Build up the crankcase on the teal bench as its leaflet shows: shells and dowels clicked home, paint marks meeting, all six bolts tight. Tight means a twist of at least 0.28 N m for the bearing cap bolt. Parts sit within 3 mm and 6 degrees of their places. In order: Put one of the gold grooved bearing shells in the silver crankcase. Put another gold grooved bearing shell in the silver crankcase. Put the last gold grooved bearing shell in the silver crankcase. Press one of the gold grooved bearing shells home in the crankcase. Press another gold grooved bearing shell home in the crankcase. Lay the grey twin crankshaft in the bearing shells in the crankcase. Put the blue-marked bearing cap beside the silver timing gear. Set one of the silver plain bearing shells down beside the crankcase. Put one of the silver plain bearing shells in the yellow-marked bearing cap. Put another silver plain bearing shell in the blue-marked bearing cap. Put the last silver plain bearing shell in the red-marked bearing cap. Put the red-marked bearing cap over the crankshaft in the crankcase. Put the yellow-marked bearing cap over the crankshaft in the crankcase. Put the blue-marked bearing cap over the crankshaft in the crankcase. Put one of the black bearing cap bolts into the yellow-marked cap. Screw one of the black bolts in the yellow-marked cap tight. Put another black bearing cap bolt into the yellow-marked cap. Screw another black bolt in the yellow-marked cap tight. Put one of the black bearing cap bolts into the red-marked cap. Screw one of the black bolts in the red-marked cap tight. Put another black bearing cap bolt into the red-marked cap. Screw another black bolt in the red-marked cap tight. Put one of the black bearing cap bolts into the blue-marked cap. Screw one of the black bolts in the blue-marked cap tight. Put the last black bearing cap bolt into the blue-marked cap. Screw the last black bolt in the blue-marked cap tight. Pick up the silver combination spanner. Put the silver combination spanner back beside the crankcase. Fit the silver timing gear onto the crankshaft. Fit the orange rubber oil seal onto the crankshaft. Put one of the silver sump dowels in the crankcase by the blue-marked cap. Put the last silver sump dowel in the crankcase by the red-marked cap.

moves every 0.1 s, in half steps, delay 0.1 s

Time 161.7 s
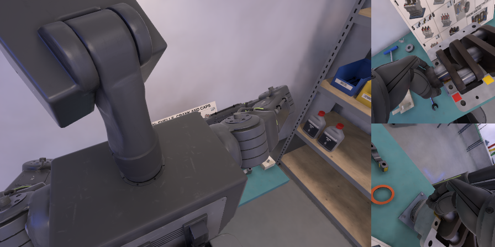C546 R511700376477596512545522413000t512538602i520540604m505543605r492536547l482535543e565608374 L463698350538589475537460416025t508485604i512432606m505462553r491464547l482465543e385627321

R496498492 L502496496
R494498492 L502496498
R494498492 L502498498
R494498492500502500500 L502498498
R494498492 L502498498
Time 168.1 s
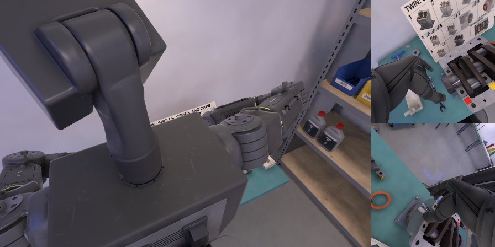C546 R514688373477597512544522413044t513511604i520567605m505567605r492534556l482533550e572601371 L456687355539589475536461416045t512500604i513422606m505463562r492466556l482468550e378617322

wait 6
Li500498500m500500502
Lt500503500i502495500m499498515
Lt500507500i505492499m499486532
Lt500509499i506491498m500460538
Lt501507499i505494499m501451526
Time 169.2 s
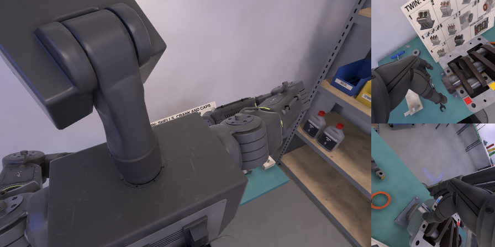C546 R514688373477597512544522413044t513511604i520567605m505567605r492534556l482533550e572601371 L456687355539589475536461416056t512505604i516416605m504457588r492466556l482468550e378617322

Lm501468510
Lm501481500
hold
L500498496t500499501i500501501m500502500
R498488498 L500482498t499493501i500507501m500511500
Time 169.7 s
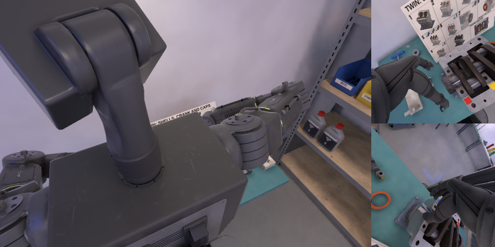C546 R514688373477597512544522413044t513511604i520567605m505567605r492534556l482533550e572601371 L456687355539589475536461416081t513510603i520411604m505411605r492466556l482468550e378617322

R498476498 L498464500t500488501i500512501m500513500
R492460498500504500500 L488452514508508500500t500488501i500513500m500512500
R486450498498508502500 L477452531518516497500i500511500m500511500
R476450503496514504500 L465464547528524497500t500496499i500509500m500505500
R466458505494520504500 L460478555532530497500t500496498i500505500m500504500e465468483
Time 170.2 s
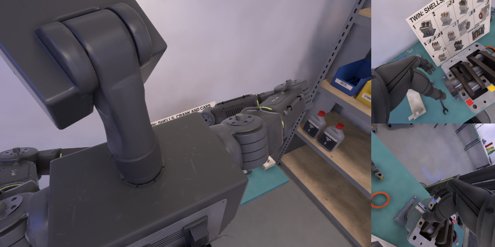C546 R514682373477596512542521412044t513511604i520567605m505567605r492534556l482533550e573599371 L454681357538590477533464413057t513497606i520426605m505428605r492466556l482468550e376614322

R460468505494524504500 L454490555534532501500t500496500i501500500m500501500
R456474505494524506500 L450494554534532503500t500494500i500504500m500506499r500500499
R456474505492524506500 L447494548536532505500t500499500i500501500m500501500r500501500
R458474503492526506500e486494512 L445492544536530507500t500499500m500501500
R458472503492526506500 L445492538534530509500t500487498i499506499m500504499r500500499l500499499
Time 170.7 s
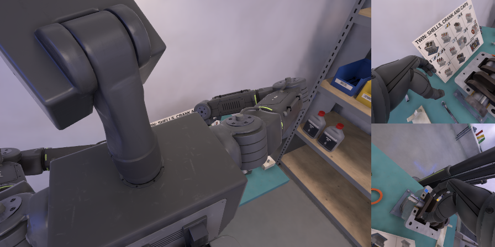C546 R505675375475596512526518405044t513511604i520567605m505567605r492534556l482533550e572598372 L444678370533594492510488401045t513491605i520433605m505434605r492466556l482468550e369609317

R458472503492524506500 L445492534534530513500t500497500i500500499m500499500r499500500l500499500
R456472503490524508500 L443492532532530515500i500499500
R456470503490524508500 L443492528533530517500l500500501
R458470503490524506500 L441490524533530517500e477482475
R460468503488524506500 L443492520533530519500t500501500
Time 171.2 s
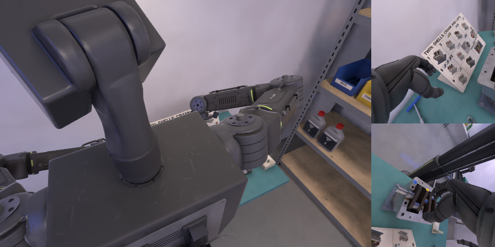C546 R496669376473596510507513401044t513511604i520567605m505567605r492534556l482533550e569598374 L432676378524597509488512401042t513488605i520433605m505433605r491467556l482467550e364605311

R460468503488524506500 L440492516531530521500
R460466501488522508500 L440492514529528521500
R462466501486522506500 L442492510529528523500
R462464501486522506500 L442492506529528523500
R462464501486522506500 L442492504527528525500
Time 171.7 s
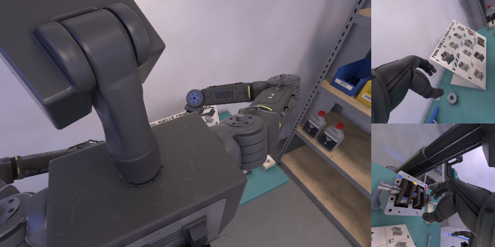C546 R489663377470595507492505400044t513511604i520567605m505567605r492534556l482533550e567598376 L421675382514596524467527410043t513488605i520433605m505433605r491467556l482467550e359603305

R462462501486522506500 L442492502527528527500
R464462501484520508500 L442492500527528527500
R464460501484520508500 L440492496525528527500
R464460501482520509500e488494508 L442494492525528529500
R466458501482520507500 L444494490523528529500
